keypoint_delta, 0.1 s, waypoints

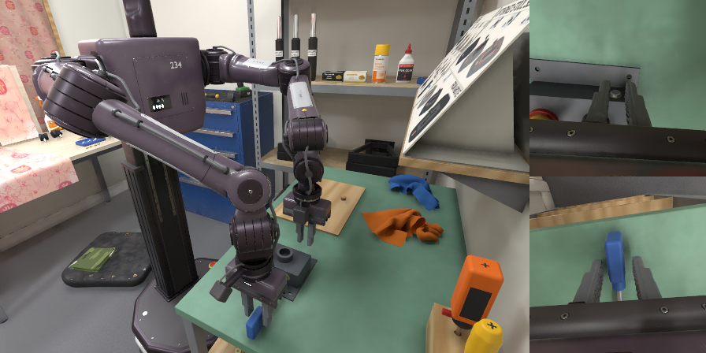R -32 494 375, 0 100 0, -85 0 52, 34. L 90 464 571, 0 100 0, 85 0 -52, 17. Camera 534, -2 44 90, 100 4 0

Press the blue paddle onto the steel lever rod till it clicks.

R498471500507501496493501505 L507465508517501491479499515
